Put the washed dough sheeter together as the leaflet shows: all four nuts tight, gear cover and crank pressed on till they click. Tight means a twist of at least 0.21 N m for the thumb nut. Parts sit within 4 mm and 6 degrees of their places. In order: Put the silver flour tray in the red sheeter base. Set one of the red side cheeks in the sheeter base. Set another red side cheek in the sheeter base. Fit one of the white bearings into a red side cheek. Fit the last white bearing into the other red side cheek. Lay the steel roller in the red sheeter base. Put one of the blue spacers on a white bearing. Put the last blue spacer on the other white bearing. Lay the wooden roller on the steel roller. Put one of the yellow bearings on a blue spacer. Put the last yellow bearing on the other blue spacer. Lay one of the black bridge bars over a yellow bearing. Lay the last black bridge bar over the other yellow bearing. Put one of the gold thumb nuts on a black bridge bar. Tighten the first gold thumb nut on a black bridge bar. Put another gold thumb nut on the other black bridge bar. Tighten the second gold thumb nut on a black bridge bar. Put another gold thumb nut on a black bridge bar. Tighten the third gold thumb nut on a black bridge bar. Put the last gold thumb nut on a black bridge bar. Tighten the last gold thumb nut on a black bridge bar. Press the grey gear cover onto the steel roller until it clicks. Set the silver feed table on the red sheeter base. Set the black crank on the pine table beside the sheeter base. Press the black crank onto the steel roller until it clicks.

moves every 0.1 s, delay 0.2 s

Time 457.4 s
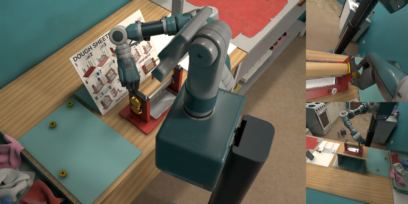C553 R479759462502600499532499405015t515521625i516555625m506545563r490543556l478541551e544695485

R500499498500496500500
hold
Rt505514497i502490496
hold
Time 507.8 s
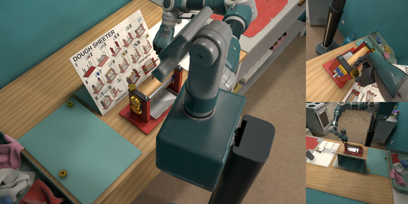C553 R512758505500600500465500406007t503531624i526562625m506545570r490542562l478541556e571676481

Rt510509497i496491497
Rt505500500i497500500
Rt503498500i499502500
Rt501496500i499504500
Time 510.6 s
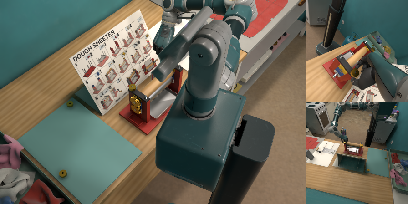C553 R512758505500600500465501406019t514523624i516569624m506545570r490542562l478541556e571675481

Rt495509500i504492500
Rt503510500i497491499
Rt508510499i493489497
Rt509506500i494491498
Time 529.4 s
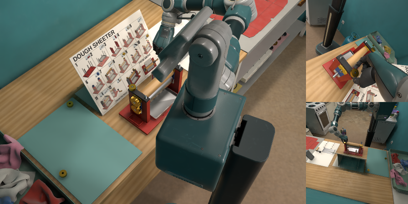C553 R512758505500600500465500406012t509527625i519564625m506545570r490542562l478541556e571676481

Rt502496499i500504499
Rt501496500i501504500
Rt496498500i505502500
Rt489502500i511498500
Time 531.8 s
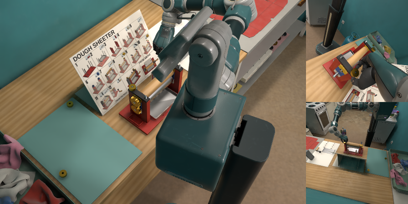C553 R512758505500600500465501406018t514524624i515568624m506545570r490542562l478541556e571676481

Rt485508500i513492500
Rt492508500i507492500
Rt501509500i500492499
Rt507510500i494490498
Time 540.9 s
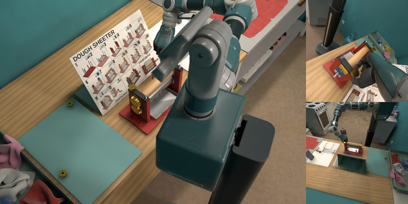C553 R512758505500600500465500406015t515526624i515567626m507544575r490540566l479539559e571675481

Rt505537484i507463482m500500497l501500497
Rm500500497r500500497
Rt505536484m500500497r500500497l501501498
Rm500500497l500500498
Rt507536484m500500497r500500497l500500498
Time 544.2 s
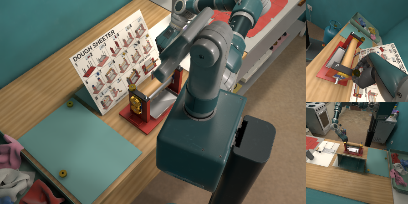C553 R513758504501600500425501434010t514529623i516564625m507545563r490543556l478542551e577666477

R498499502501504500500
R498498502501504500500
R498498502500504501500
R498499502500504501500
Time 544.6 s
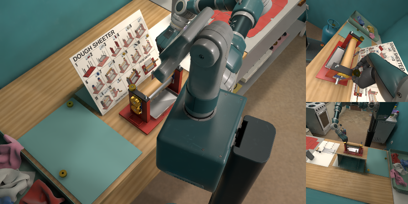C553 R513758504501600500423501436010t514529623i516564625m507545563r490543556l478542551e577665477

R498498502501504500500t510535484
R498498502501504500500
R498498502501504500500
R498498502501504500500
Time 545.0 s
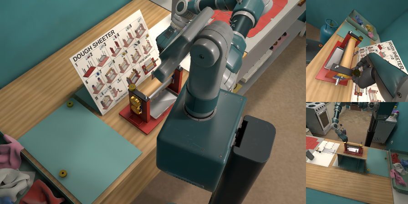C553 R513758504501600500421501439010t514529624i516564625m507545563r490543556l478542551e578664476

R498498502501504500500
hold
R498498503501504501500
R498498503501504501500
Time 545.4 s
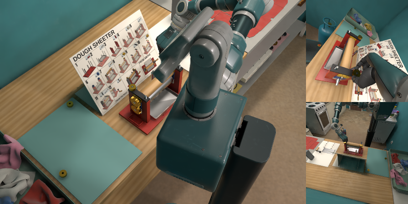C553 R513758504501600500418501442010t514529624i516564625m507545563r490543556l478542551e578664476

R498498503501504500500
R498498503501504500500
R498498503501504500500
R498498503501504500500
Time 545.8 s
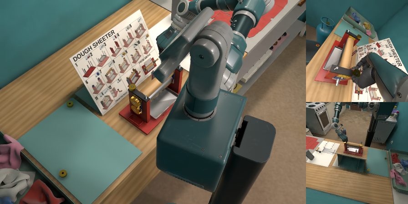C553 R513758504501600500417501445010t515529624i516564625m507545563r490543556l478542551e578663476

R498498503501504500500
R498498503501505501500t510535484i506466484
hold
R499498502501504500500
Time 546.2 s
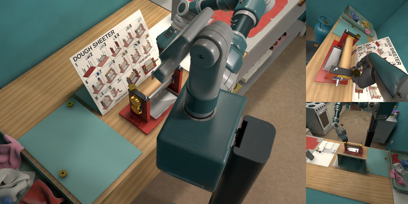C553 R513758504501600500415501447011t515529624i516564625m507545563r490543556l478542551e579663476

R500499500500504500500
R500499500500504500500
R500499500500504500500
R500498500501505500500
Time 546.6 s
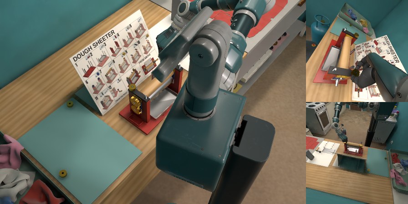C553 R512758505500600500413500451011t517529624i515564625m507545563r490543556l478542551e579662475

R500498500501507500500
R500498500501507500500
R500498500500505500500
R500499500500504500500
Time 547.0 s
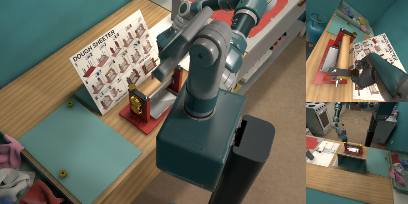C553 R512758505500600500410500457011t517529624i515564625m507545563r490543556l478542551e580661475

R500499500500504500500
R500498500501504500500
R500499500501504500500t508536483
hold
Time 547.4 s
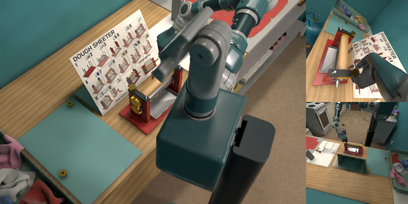C553 R512758505500600500408500460011t516529624i515565625m507545563r490543556l478542551e580660474

hold
Rt508532487i506469486
Rt504516495i502485495
Rt500499500i499500500
Ri500501500
Rt501499500i500501500
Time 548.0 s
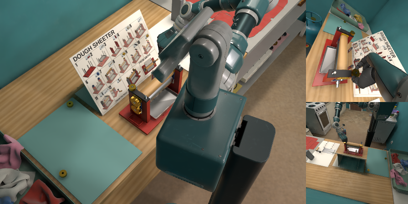C553 R512758505500600500407500462012t515528624i515565625m507545563r490543556l478542551e580660474

Rt500499500i500501500
R500499499t500497500i500503500
Rt500491500i500510500m500499505r500498503l500498504
Rt500490500i500511500m500499506r500498506l500499503
Rt500493500i500506500m500500506r500498506l501498506
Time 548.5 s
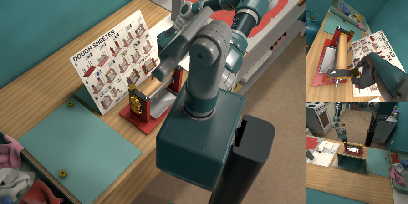C553 R512758505500600501407500463016t515525624i515569625m507545563r490543556l478542551e581659474

Rm499500506r500500502l500500503
Rm499500505r500500502l500500503
Rr500499503l500500502
Rm500500502
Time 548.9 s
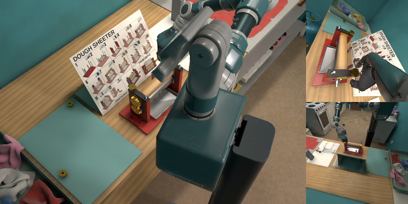C553 R512758505500600501407500463030t515516624i515578625m507544570r490541562l478540556e581659474

Rr500500503l501499502
hold
hold
hold
hold
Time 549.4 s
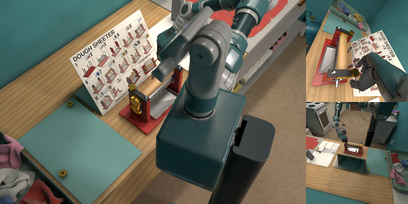C553 R512758505500600500407500463030t515516624i515578625m506544574r490540566l479539559e581659474

R499499498
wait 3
R500492499500497500500
R500483500500494500500
R498475497500491500500
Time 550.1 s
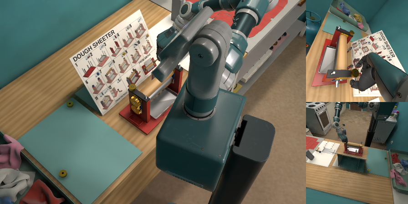C553 R512758505500600501407500463030t515516624i515578625m506544574r490540566l479539559e581659474

R494473491500489500500
R485479479500489500500
R476487469500490499500
R469495463499491499500
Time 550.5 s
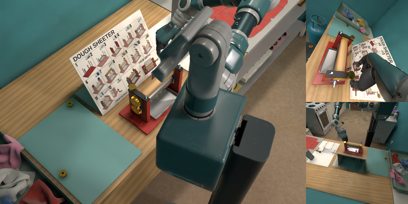C553 R511750504500600500412500453030t515516624i515578625m506544574r490540566l479539559e581657473

R466498463499492500500
R466499463500492500500
R467498462500492500500
R468497462500492500500
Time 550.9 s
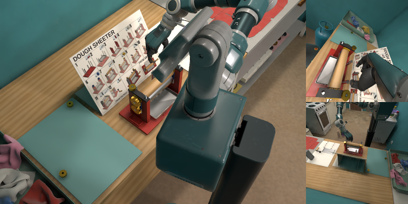C553 R500747491501600500419501442030t515516624i515578625m506544574r490540566l479539559e579659474

R469498462500492501500
R470499461500492501500
R470500460499493500500
R469500460499492500500
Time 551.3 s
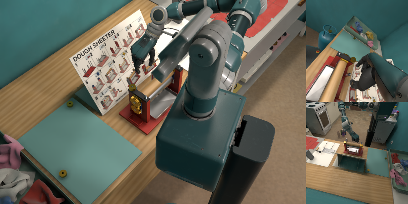C553 R487746476501600500426501433030t515516624i515578625m506544574r490540566l479539559e575666478

R468499460500492500500
R467499460500492500500
R467501460500493500500
R468503462500493501500
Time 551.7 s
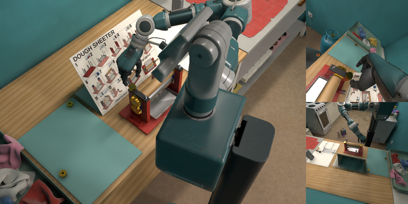C553 R477746463501600500433500426030t515516624i515578625m506544574r490540566l479539559e567680482

R469506463500494501500e463534501
R469510464e462531499
R468515465e462530496
R469518465
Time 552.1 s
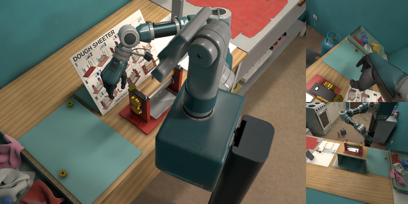C553 R462747446501600500441500419030t515516624i515578625m506544574r490540566l479539559e552697483

R470518466
R471518466
R471517467
R471519466
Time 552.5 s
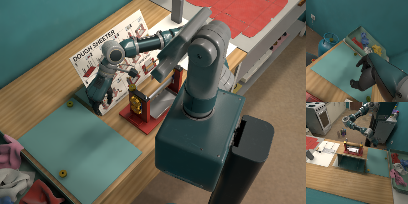C553 R450754432501600500442500419030t515516624i515578625m506544574r490540566l479539559e537709480

R471520466
R471521465
R470521466
R470520468
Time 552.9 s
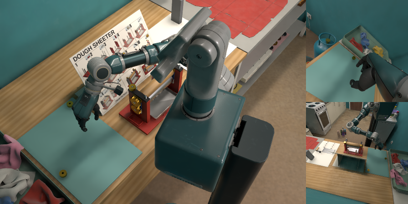C553 R439761420501600500442500419030t515516624i515578625m506544574r490540566l479539559e522719474

R471519470
R471518469
R471519468
R473523469
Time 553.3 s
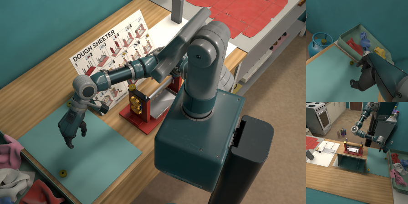C553 R426770406501600500442500419030t515516624i515578625m506544574r490540566l479539559e509726465

R476528473
R482533479
R487534486
R492529491
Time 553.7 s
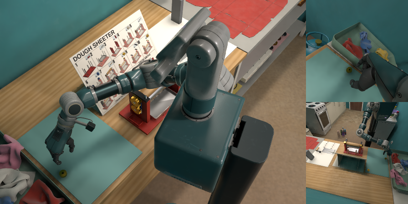C553 R415780394501600500442501419030t515516624i515578625m506544574r490540566l479539559e498731453

R494521493
R497512495
hold
hold
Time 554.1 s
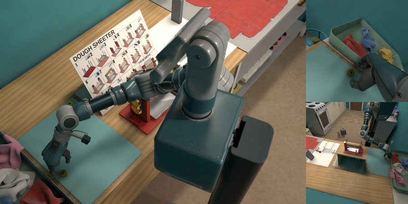C553 R410792390501600500442500419030t515516624i515578625m506544574r490540566l479539559e495734446

hold
hold
hold
R500501498
